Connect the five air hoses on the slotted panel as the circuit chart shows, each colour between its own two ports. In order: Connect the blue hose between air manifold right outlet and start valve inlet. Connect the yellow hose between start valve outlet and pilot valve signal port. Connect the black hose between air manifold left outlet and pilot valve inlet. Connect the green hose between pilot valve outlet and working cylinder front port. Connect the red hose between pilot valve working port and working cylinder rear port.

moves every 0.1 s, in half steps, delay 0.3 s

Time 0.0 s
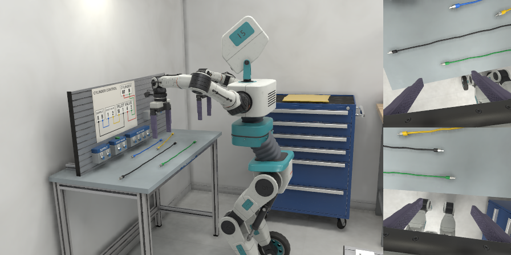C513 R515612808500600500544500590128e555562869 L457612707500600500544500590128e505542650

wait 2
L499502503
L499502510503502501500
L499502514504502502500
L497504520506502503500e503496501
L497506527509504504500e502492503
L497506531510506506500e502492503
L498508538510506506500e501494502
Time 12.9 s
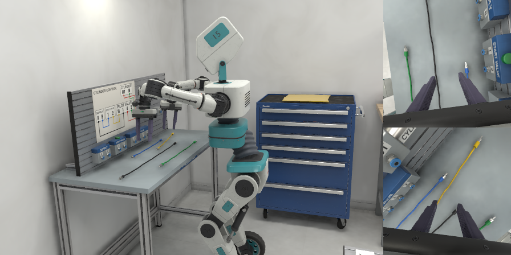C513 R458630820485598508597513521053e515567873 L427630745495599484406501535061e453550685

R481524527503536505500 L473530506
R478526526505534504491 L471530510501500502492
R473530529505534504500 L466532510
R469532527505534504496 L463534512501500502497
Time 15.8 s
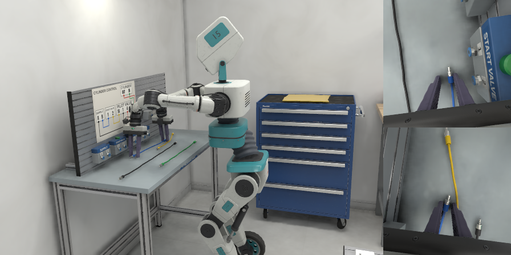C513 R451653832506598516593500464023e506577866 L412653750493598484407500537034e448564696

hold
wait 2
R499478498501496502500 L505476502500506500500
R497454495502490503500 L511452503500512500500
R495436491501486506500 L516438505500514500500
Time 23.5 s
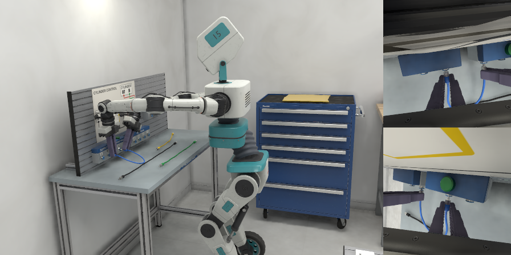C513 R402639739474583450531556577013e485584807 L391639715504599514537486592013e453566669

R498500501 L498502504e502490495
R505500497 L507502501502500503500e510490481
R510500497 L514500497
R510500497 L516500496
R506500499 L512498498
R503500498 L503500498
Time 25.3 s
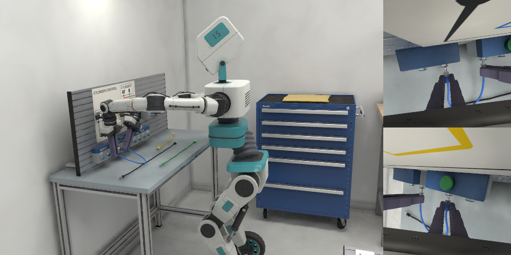C513 R402639739474583450531556577013e485584809 L393639715503599513537486592013e455565667

L488502507
L488502507
hold
hold
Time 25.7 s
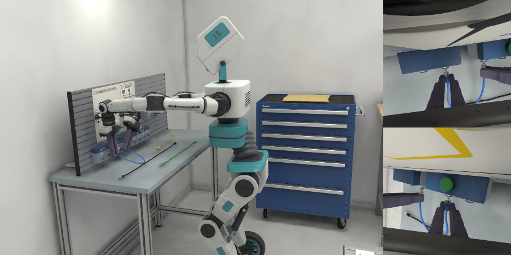C513 R402639739474583450531556577013e485584807 L392639715504599513537486592013e454565669

hold
L489502509
L485504511502500503500
L482504513
L479504512
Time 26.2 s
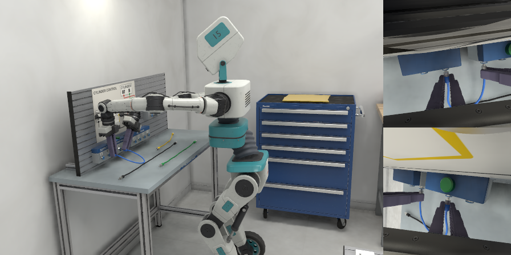C513 R401639739475583450531556577013e485583807 L391639715504599513537487592013e453565670

hold
L487504510
hold
hold
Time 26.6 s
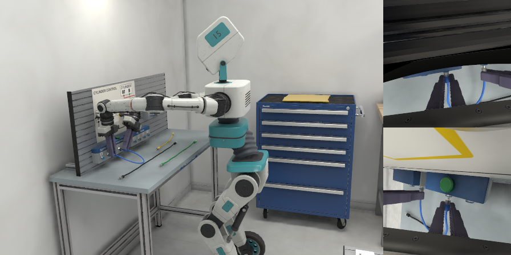C513 R401639739474583450531556577013e485584806 L390639715504599513537487592013e453566671

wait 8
R489502504499502503500
R485504506501504506500
R479504507502506508500
R477504508503508510500
R472504511503508510500
R466506513502506512500
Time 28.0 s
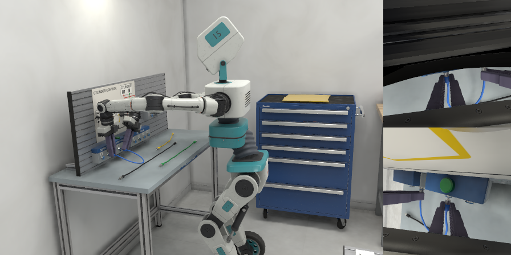C513 R401639739474583450531556577013e485584807 L390639715504599513537487592013e453566672

R462504514501506511500
hold
R462502514499504507500
R462502514499504507500
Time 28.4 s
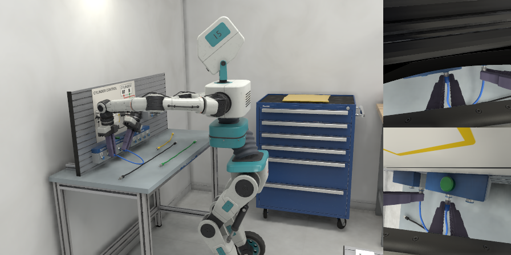C513 R401640739469583453531555577013e485584809 L390639715504599513537487592013e452566672

hold
hold
R472504511 L495502507
R481506506 L500502504503502501500
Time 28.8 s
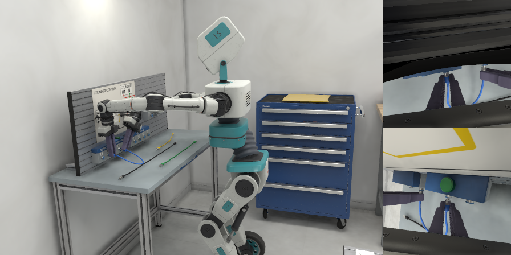C513 R401640739471583452531555577013e485584807 L390639715504599513537487592013e452566672

R486506503 L504500502502502496500
R492506502 L507500501
R494506501 L507500501
L509500500
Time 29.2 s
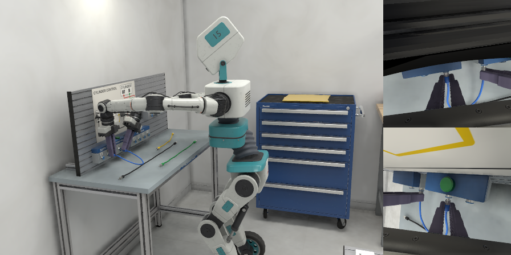C513 R401640739469583453532556577013e485584810 L390639715503599513537487592013e453566671

hold
hold
hold
R496504500496498500500 L504500500
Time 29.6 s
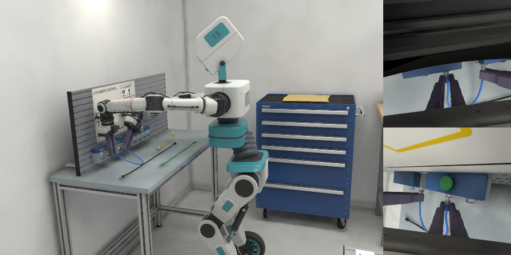C513 R400640739467582453531556576013e485584812 L390639715503599514537486592013e453566670

R497500502489496497500 L505500502
R498498504486494496500 L504500502
R499498503487494498500
R499498503489496497500 L503500501
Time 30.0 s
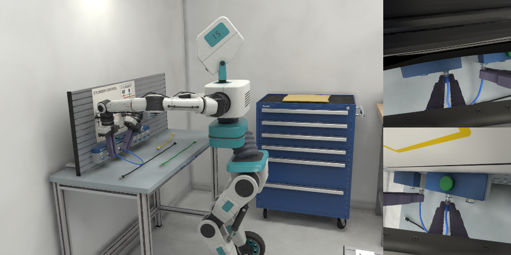C513 R401640739468581452531557576013e485585813 L390639715504599514537486592013e453566670

R498498504491496496500 L501500502
R495500503495498498500
R493500504
R490500506
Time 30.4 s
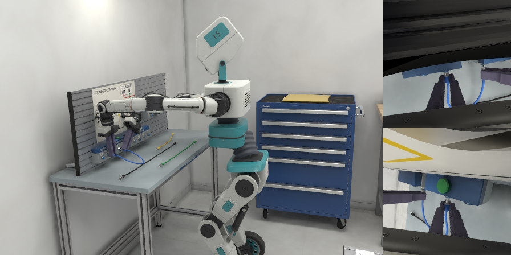C513 R401639739473577442529564571013e486587813 L390639715504599514537486592013e453566670

R487500505
R483500507
R482500508
R480500509
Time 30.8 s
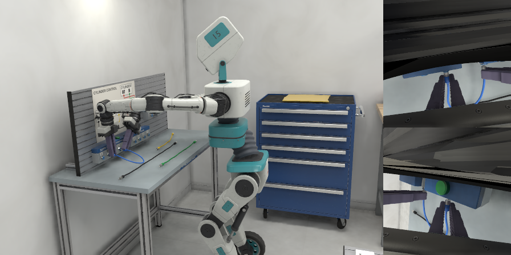C513 R401639739475576440528565570013e486588812 L390639715505599513537486592013e453566671

R478502510
R478502510
R482500508
hold
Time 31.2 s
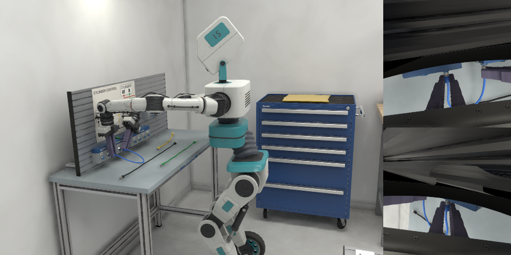C513 R400639739476576439529565570013e486587809 L390639715504599513537486592013e453566671

hold
hold
L498500504
R485502506 L494500506500500500500
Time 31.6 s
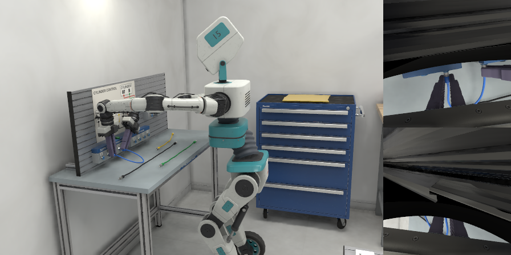C513 R399639740476576439529565570013e486586807 L390639715504599513537486592013e453566671

R487502505 L490500506501500502500
L488500507502500503500
R489500504 L486500508
L486500508
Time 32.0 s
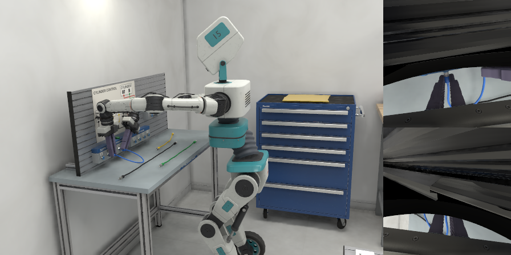C513 R399639740476576440529565570013e486586807 L390639715505599513537486592013e453566672

L486500508503500505500
hold
hold
R493500504 L491500505502500503500
